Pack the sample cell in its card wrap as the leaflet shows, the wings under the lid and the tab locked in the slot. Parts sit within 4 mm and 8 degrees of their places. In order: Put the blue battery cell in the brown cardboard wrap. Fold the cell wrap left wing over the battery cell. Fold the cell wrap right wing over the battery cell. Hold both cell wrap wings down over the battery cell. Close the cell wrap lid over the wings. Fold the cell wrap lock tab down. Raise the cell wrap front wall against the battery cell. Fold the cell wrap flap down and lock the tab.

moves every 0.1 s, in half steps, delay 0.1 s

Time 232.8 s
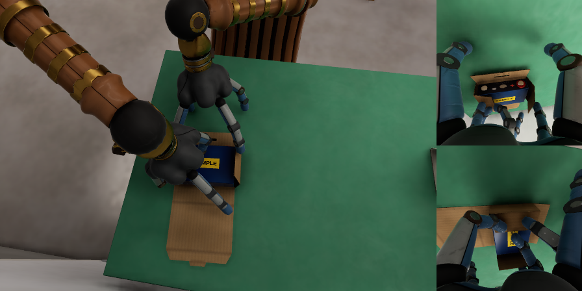C567 R481662304514598512575482564020t500480663i646500657m500519662r354500657e405546364 L495662331511594467578512561189t500604679i609500677m500395679r395500679e573615409

L500500498t500479503i465500505m500531504r533500504
L500498500500500502500t500481503i469500504m500530503r530500503
Rt500501500 L500500502t500481501i470500500m500532500r530500500
L500504502t500495501i491500501m501514501r510500501
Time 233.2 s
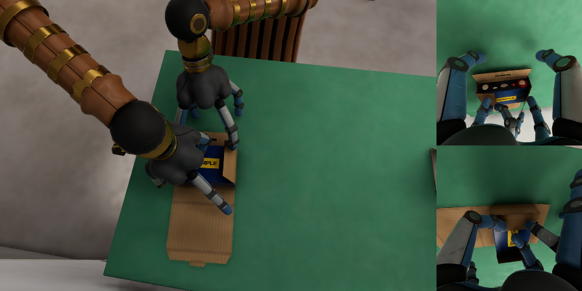C567 R481662304514598512575482564020t500480663i646500657m500519662r354500657e405546364 L494662330509594467578514561146t500584682i576500683m499419683r424500683e573615409

L500506502502500500500t500515496i525500495m501481495r475499495
L502506502502500500500t500509496i522500495m502483494r476499494
L502506498t500509496i520500495m503476493r472499492
L500502498500500498500t500499499i504500498m502489496r491500497
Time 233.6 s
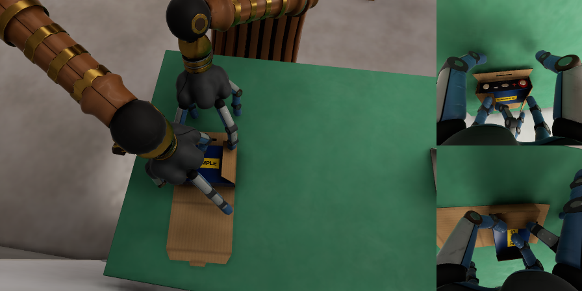C567 R481662304514598512575482564019t500481663i646500657m500519662r354500657e406546364 L494662330509594467578515561153t500588680i583500681m499416680r416500680e573615409

Lm501494498r501500501
Rt500499500 L500498500498500500500t500496500i496500500m500507501r510500502
L500498500m499510502r511500502
L500500500498500500500t500496500m499509502r502500501
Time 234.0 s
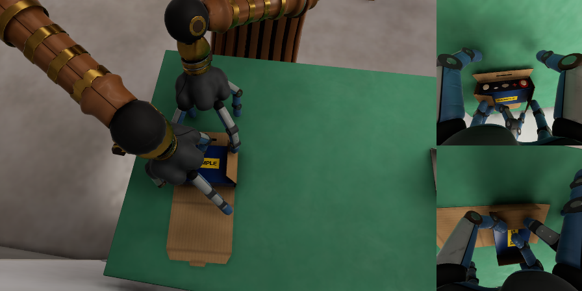C567 R481662304514598512575482564019t500481663i646500657m500519662r354500657e405546364 L493663330509594466578515561160t500587679i587500679m501407677r409500678e573615408

L500502500t500499500i496500500m500508501r498500500
L500502500498500502500t500495500i495500500m500507501
L498502500498502502500t500499500i495500500m501507501r498500500
L498502500t500495500i495500500m501506501
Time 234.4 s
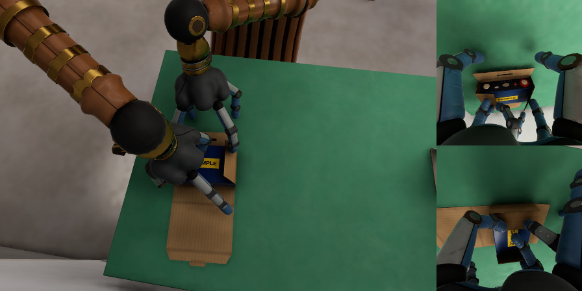C567 R481662304514598512575482564020t500480663i646500657m500519662r354500657e405546364 L493663329509593465577516561147t500583679i582500679m499416678r411500679e573615409

L500502500498500500500t500499500i495500500m501505500
L500500500496500503500t500494500i495500500m501505500
L500502500499500504500t500493500i495500500m501505500
L500502500499500506500t500492500i495500500m501505500
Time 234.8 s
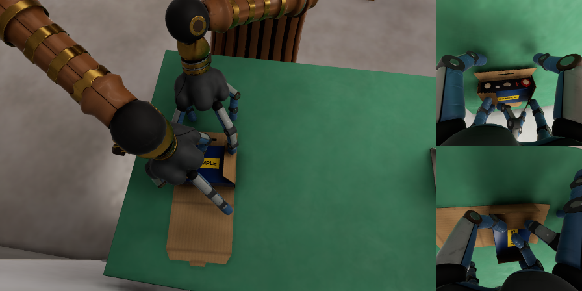C567 R481662304514598512575482564020t500480663i646500657m500519662r354500657e405546364 L492663329507593463577518561138t500579679i576500679m499421679r410501679e573615410

L500502500497502507500t500494500i495500500m501505500
L500504500498502509500t500496500i495500500m501509500
L500508500498500513500t500498500i495500500m501505500
L500506502498500513500t500496500i496500500m501505500
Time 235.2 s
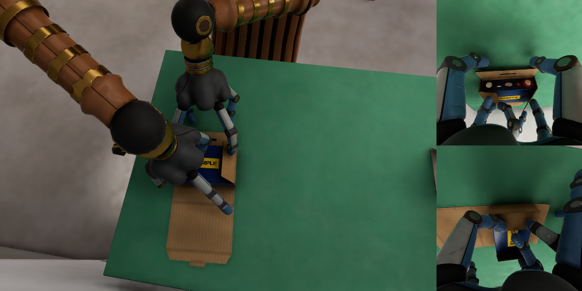C567 R481662304514598512575482564020t500480663i646500657m500519662r354500657e405546364 L491664328502592461577523560125t500570679i570500679m499426679r410501679e575616412

L500502502499502508500m501505500
hold
L502502502t500496500i493500500m501507500r508500501
Lt500496499i492500499m501507499r510500501
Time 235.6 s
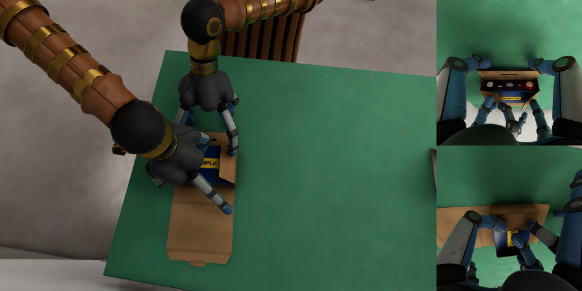C567 R481662304514598512575482564020t500480663i646500657m500519662r354500657e405546364 L491665328496592461575529560117t500567679i567500679m499431679r409500679e577616415

Lt500495499i491500499m501508499r511500501
Lt500495499i493500499m500509499r511500500
Lt500495500i494500499m500508500r510500500
Lt500505501i509500501m500498501r520500499
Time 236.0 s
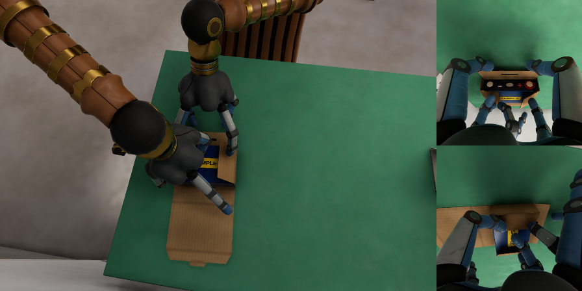C567 R481662304514598512575482564020t500480663i646500657m500519662r354500657e406546364 L491665328496592460575529559106t500561678i558500678m500436678r416500679e577616415

Lm501496501r522499499
Lm501495501r521499499
Lr515500499
Lm501497501
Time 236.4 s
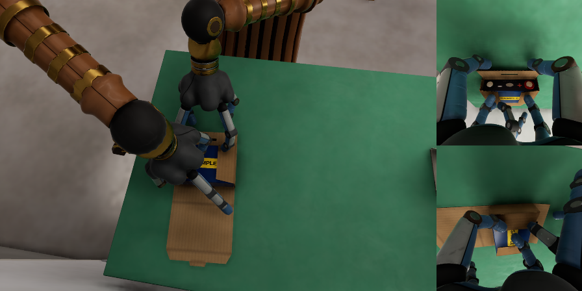C567 R481662304514598512575482564020t500480663i646500657m500519662r354500657e406546364 L491665328496592460575529559111t500565679i565500679m500435679r435499678e577616415

hold
R500496500 Lr505501500
R497490494500502500500 L500504502r504501500
R493484485500504500500 L500506502r502501500
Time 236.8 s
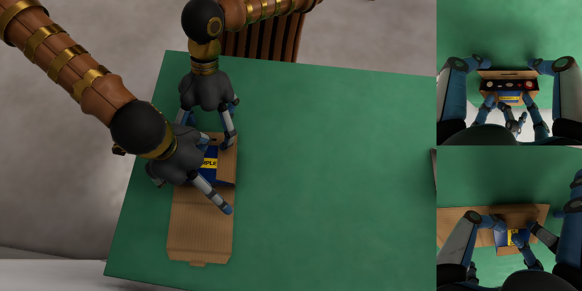C567 R481662304514598512575482564020t500480663i646500657m500519662r354500657e405546364 L491665328496592460575529559114t500566679i566500679m500432679r439499678e577616415

R489486476498504502500
R488490468498504502500 L502508502m500500499r501501501
R489494461500506500500 L502510502r500501501
R487498460500508500500 L502512502m500501500r499502501
